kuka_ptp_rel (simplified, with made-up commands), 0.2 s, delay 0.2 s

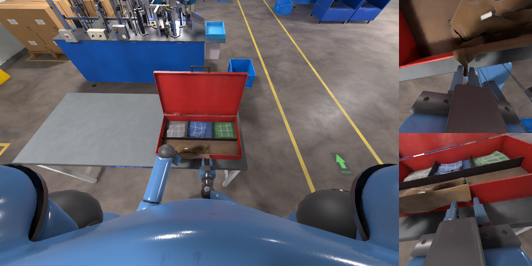R joints -55 -18 87 -78 -52 100, 407 -49 838, 93 -2 -37, -2 -100 -1, 38. L joints -12 -11 111 -2 -92 -13, 392 159 860, 14 1 -99, -41 -91 -6, 15. Torso joints 759. Base. Head 0 58. Camera 99 0 1671, 53 0 -85, 0 -100 0

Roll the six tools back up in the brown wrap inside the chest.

L: PTP_REL {A1 0.00, A2 -0.01, A3 0.05, A4 0.00, A5 -0.05, A6 0.00}
L: GRIP(6.0)
